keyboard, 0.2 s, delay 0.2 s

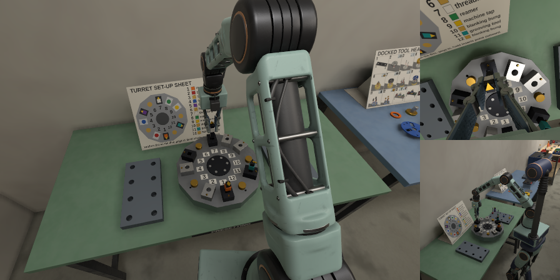R 9 574 568, 0 100 0, 98 0 20, 19. Base. Camera 723, 0 76 65, 100 0 0

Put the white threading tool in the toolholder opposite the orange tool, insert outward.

> f5 s1 x11
